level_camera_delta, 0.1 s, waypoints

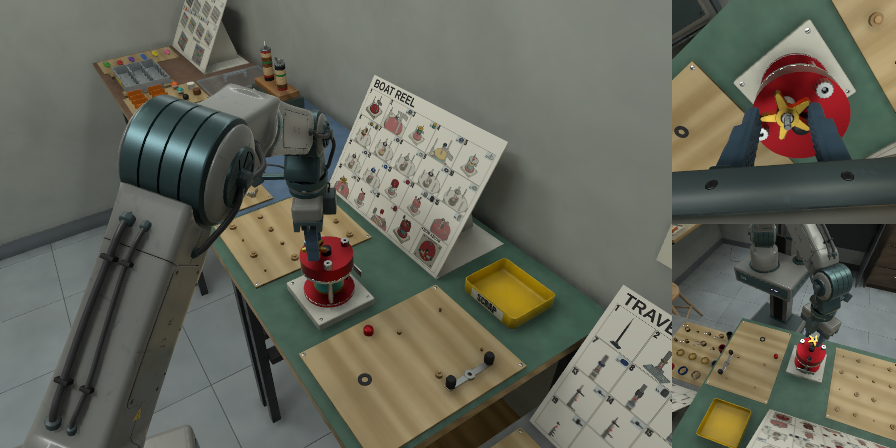R -71 590 712, 0 100 0, 3 0 100, 41. Camera 731, -3 61 79, 100 5 0

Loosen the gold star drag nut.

R501499501499414501490
